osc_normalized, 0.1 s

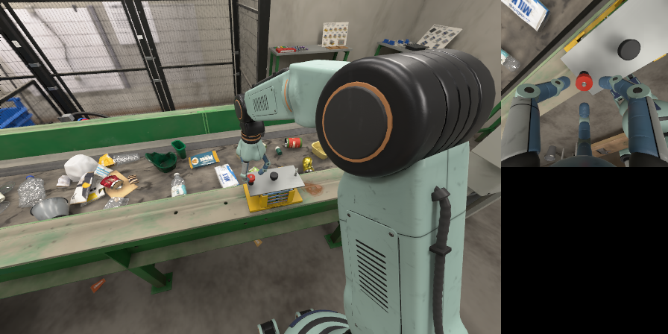R 485 90 161, 0 0 -100, -92 -39 0, 50, tips 0 -33 147, 29 17 146, -29 16 147. Base. Camera 51 192 639, 69 -16 -71, -22 -97 0

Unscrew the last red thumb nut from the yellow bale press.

[0.000, 0.000, 0.000, 0.000, 0.000, 0.000, 0.28, 0.000, 0.000, 0.000, 0.000, 0.000, 0.000, 0.000, 0.000, 0.000, 0.000, 0.000, 0.000]
